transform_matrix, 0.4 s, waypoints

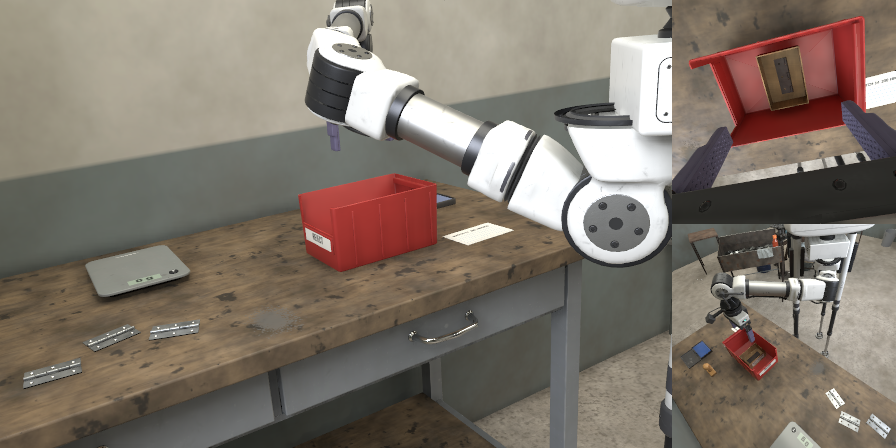R 629 -430 225, 0 0 -100, -71 -71 0, 110. Camera 342 683 413, 29 -91 -29, -96 -28 -9
matrix: 0.708 -0.706 0.002 0.629 -0.706 -0.708 -0.004 -0.430 0.004 0.001 -1.000 0.225; gripper: 0.110

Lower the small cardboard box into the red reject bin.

matrix: 0.708 -0.706 0.001 0.628 -0.706 -0.708 -0.002 -0.430 0.002 0.001 -1.000 0.253
